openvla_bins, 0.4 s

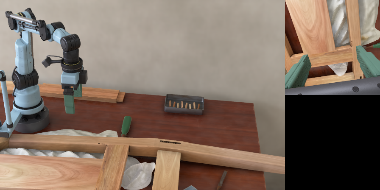R -227 21 1575, -2 85 52, 12 -52 85, 94. Camera 1947, 2 -85 -53

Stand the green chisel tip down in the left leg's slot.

134 129 138 127 138 136 247
